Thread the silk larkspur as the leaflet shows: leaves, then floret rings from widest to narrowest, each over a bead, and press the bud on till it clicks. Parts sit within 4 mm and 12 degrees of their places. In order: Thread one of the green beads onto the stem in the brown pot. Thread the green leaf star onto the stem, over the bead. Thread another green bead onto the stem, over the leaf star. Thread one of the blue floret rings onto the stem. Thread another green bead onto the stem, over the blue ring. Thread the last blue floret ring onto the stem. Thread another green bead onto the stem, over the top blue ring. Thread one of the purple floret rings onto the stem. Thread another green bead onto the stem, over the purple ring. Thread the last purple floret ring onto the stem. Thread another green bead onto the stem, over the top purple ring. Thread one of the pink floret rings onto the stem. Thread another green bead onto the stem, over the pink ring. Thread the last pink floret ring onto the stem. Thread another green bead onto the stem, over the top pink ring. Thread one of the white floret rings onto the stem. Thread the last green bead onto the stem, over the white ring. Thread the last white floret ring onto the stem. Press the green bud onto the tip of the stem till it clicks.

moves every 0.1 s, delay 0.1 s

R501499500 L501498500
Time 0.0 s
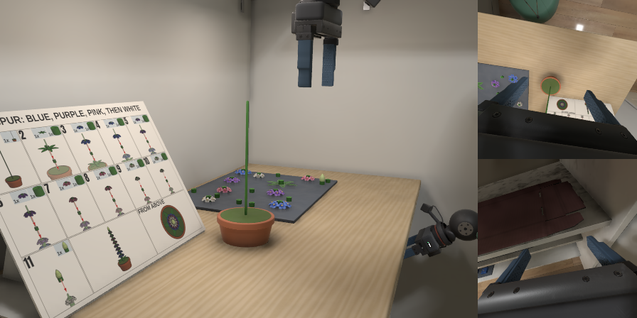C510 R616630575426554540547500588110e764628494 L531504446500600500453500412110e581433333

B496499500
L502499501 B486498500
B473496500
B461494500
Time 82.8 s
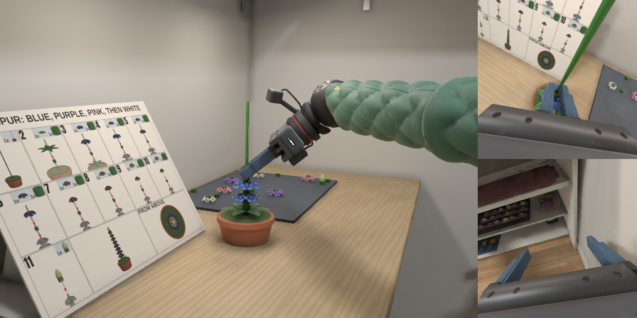C510 R670630556426554540547500588110e818628475 L500547464424564507510500600013e580510341

hold
hold
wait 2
L511498499
L522498499
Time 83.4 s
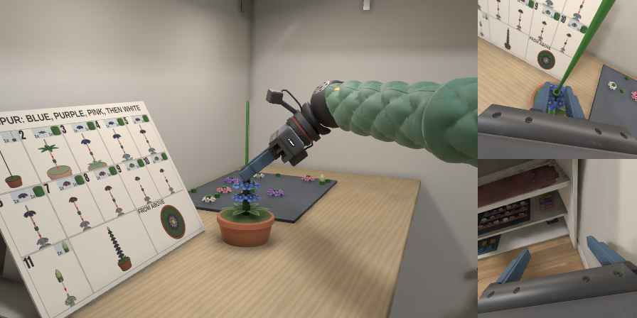C510 R670630556426554540547500588110e818628475 L500547464424564507510500600028e580510341

L533499503500501500500
L536500512500502500500
L530502529500504500500e492498516
L520504544500506500534
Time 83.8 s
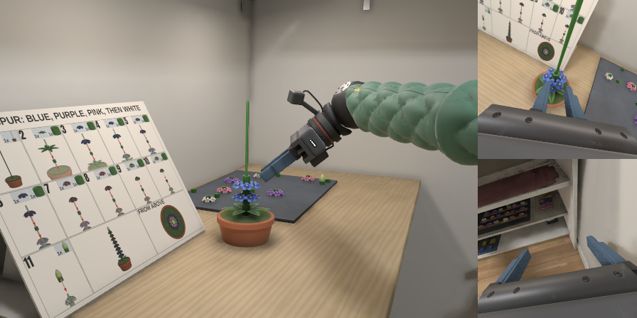C510 R670630556426554540547500588110e818628475 L511548466424564509511500599028e581511339

L511506552500507500500
L507507553500507500500
L506505554500507500500
L506504554500507500500
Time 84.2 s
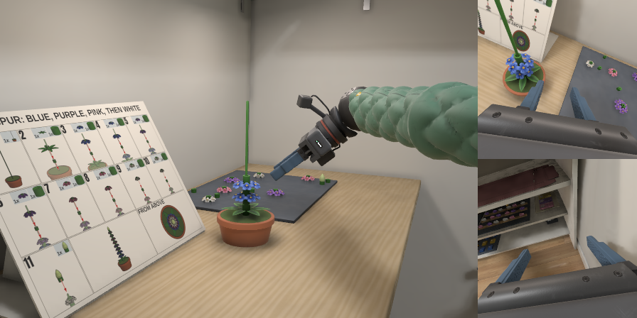C510 R670630556426554540547500588110e818628475 L517551486425564516520500598062e574511353

L506505555500507500500e486503544
L505506554500507501500e489502544
L505505553500507501500
L505506554500507500500
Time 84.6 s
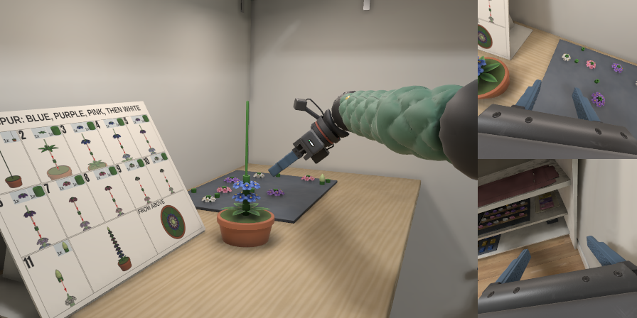C510 R670630556426554540547500588110e818628474 L518554509427564523530500595062e569512372

R501499500 L505507552500507500500
L505508553501507500500
L505512549501507500500
L505516542500506500500
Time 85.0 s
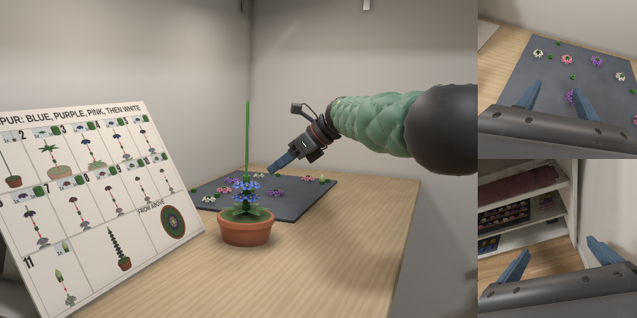C510 R670630556426554540547500588110e818628474 L520558532430565530539500592062e566514390

L504518528e500510525
Re497503502 L502515514e500507515
L501508505
hold
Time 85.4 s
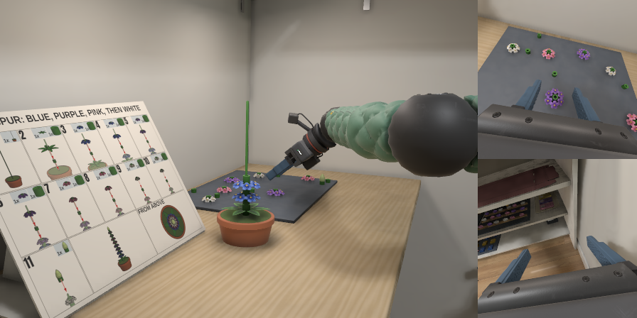C510 R670630556426554540547500588110e819626474 L521564544432565533544500590062e565517401

hold
hold
hold
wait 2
L501499500
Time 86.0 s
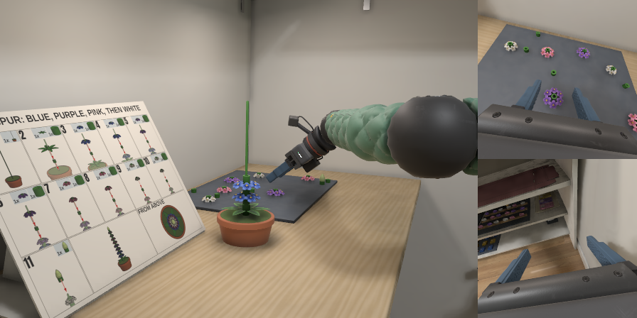C510 R670630556426554540547500588110e819628474 L521566545432565534544500590062e565518402

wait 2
L501498500
hold
L501503500
L501512500500501501500
L501518501
L501519500
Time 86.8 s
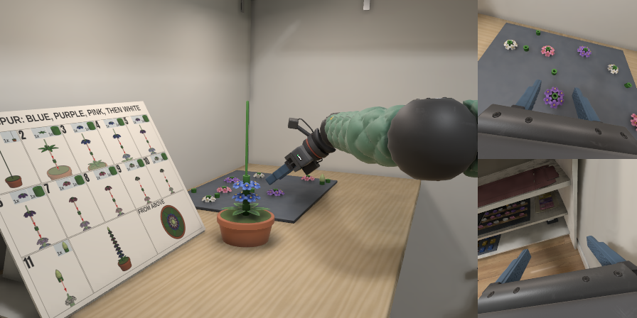C510 R670630556426554540547500588110e818628474 L521568545431564534545500590062e565519401

L501513500
L501506500
L501501501
hold
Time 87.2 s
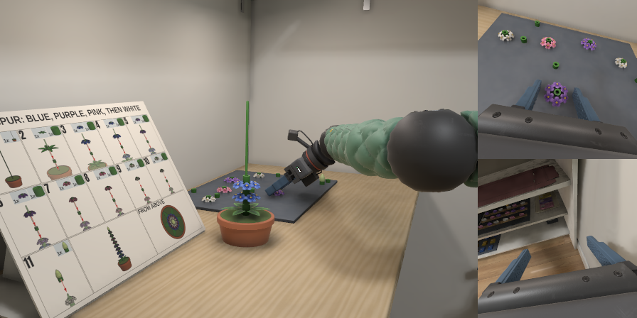C510 R670630556426554540547500588110e819628474 L521575545431564534545500589062e565523402

hold
L501498500500500500479
hold
hold
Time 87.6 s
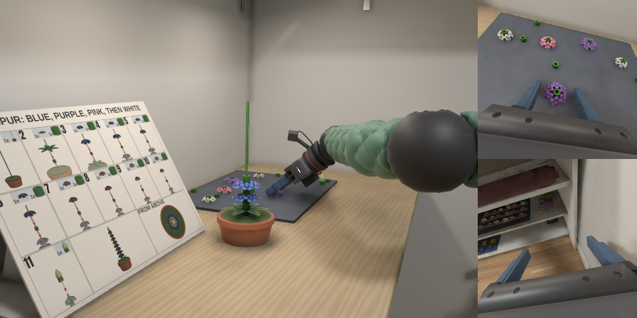C510 R670630556426554540547500588110e819628474 L521575545431564534545500589054e565523402

hold
L501497500
L501489500
L501478499
L502465496500498500500
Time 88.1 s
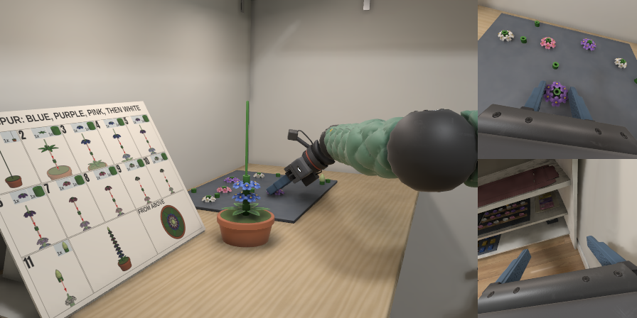C510 R670630556426554540547500588110e819628474 L520574545431564534545500589044e565522402

L502455490500496500500
L502456480500495500500
L501458470500495500500
Re498502502 L502463461500494500500e502481470
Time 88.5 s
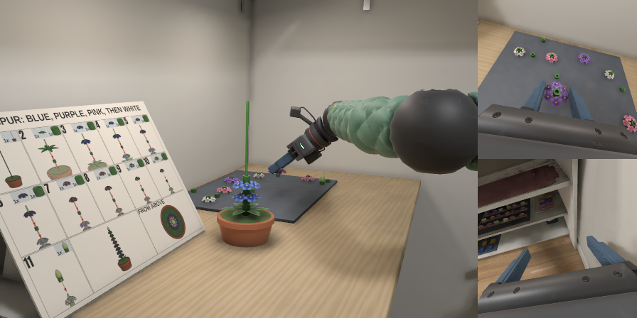C510 R670630556426554540547500588110e819628474 L521558541430564531541500591044e565515398

L503467457500494500500
L503469456500494500500
L502470457499495500500
L502470456499494500500
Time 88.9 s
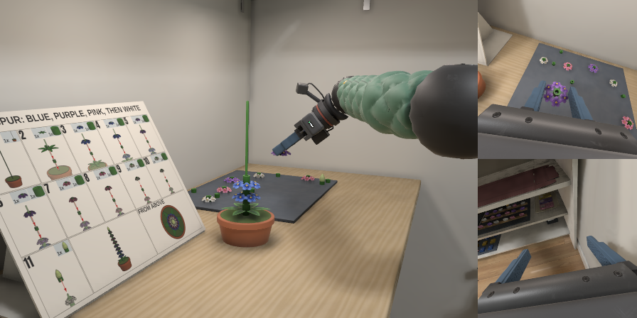C510 R670630556426554540547500588110e819628474 L522543523428564526533499594044e566507383

L502470456500494500500
L503470456500494500500
L503470456500494500500e510486466
L503469456499494500500e511486466
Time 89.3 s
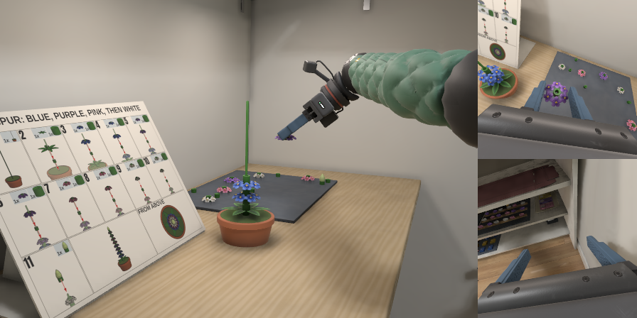C510 R670630556426554540547500588110e819628475 L522531504426564520525500597044e570503368

L502470456499495500500
L502470456500494499500
L501470457500494499500
L499470456500494500500
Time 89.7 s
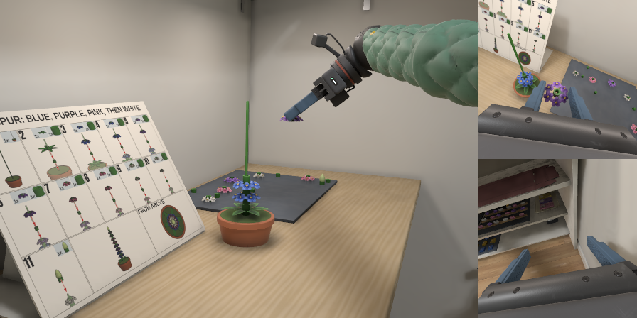C510 R670630556426554540547500588110e818629475 L523519485424564514517500598044e575498353

L494470457500495500500
L486474464499496500500
L477479472e508496484
L477488486e504496492
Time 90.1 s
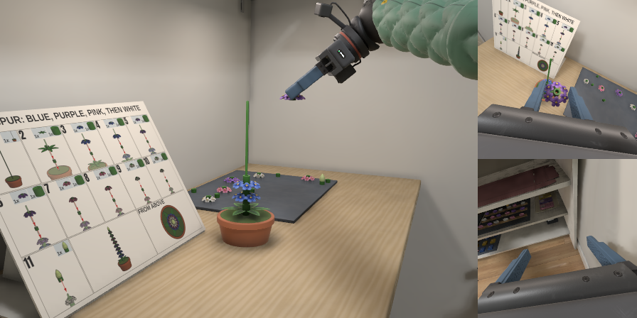C510 R670630556426554540547500588110e818629475 L520507467424565508510500599044e581496341

L481494496
L490499501500500501500
hold
hold
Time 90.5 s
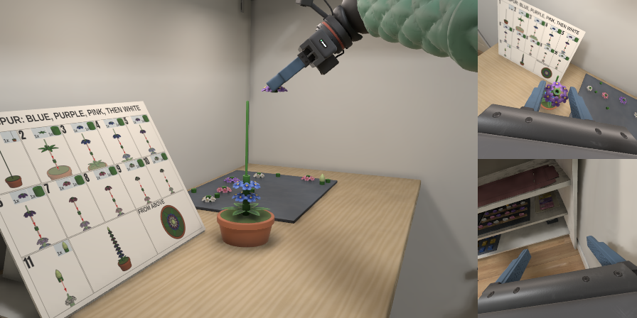C510 R670630556426554540547500588110e819628475 L512505463424564507510500600044e582494340

hold
hold
hold
L502498502
hold
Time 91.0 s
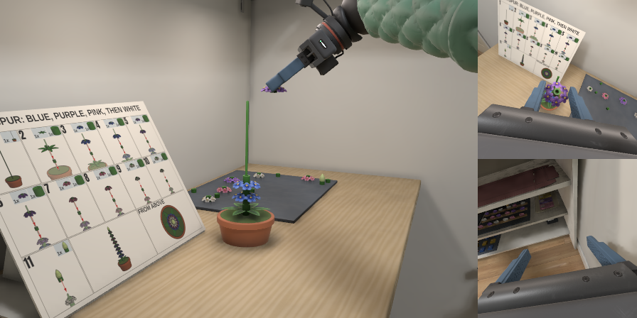C510 R670630556426554540547500588110e819628475 L512505463424564507510500600044e582494339

hold
hold
L495498501
L487498502
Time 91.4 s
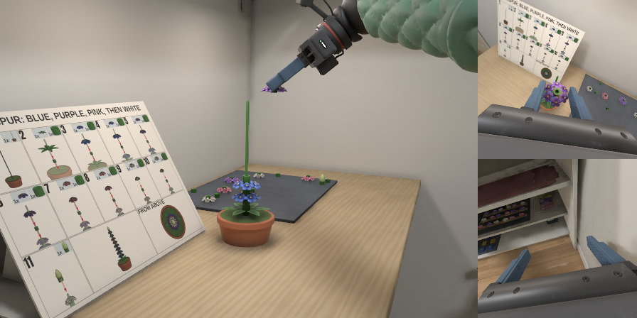C510 R670630556426554540547500588110e819628475 L512505463424564507510500600044e582494340

L480499503
L477499503
L481500502
L486502502
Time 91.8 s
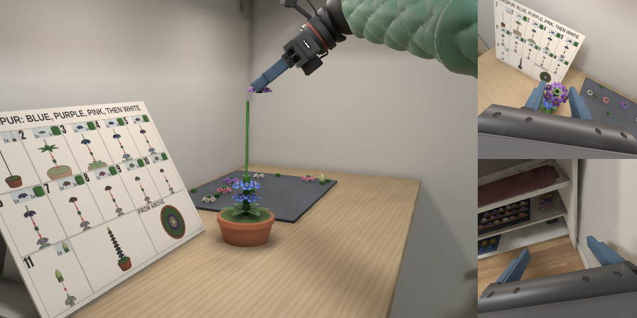C510 R670630556426554540547500588110e819628475 L503505464424564507510500600044e580495342

L494504501
L499506501
L502507501
L502509501
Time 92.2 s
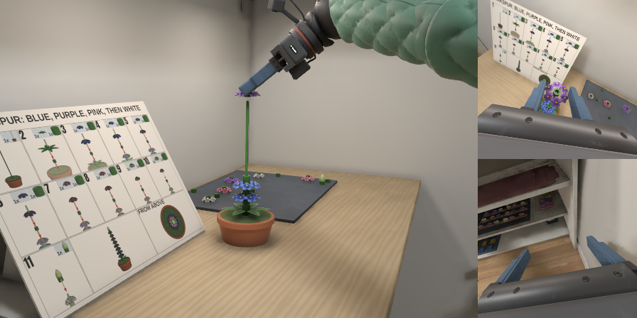C510 R670630556426554540547500588110e819628475 L499507464424564507510500600044e580496343

L501513500
L501519500
L501528500
L502536501e500513497
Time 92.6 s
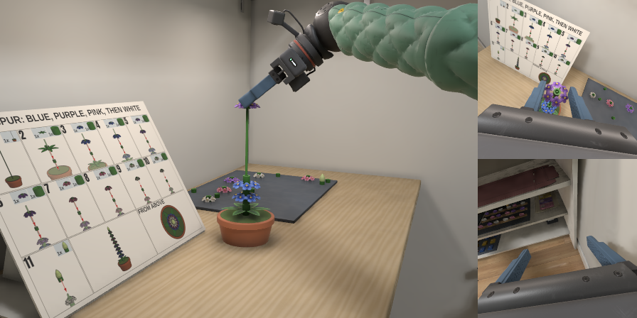C510 R670630556426554540547500588110e819628475 L499514464424564507510500600044e580499343

L501539501e500512498
L502539500
L501538500
L501535500
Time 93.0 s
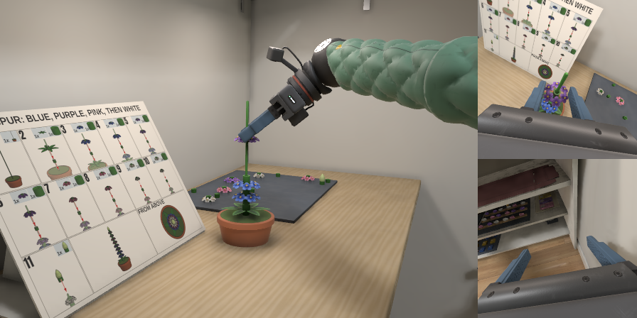C510 R670630556426554540547500588110e819628475 L499531464424564507510500600044e580504341

L501528500
L502521501
L502509501
L501503500500500500517
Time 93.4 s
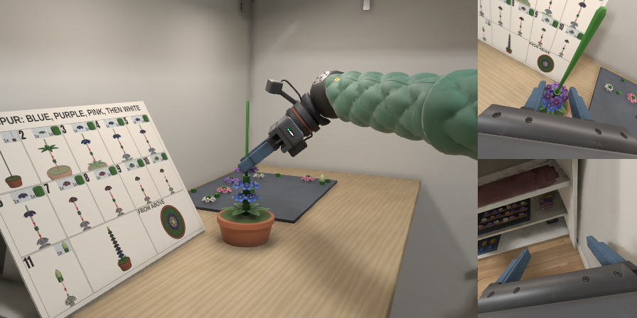C510 R670630556426554540547500588110e819628475 L499544464424564507510500600044e580509341

hold
hold
hold
hold
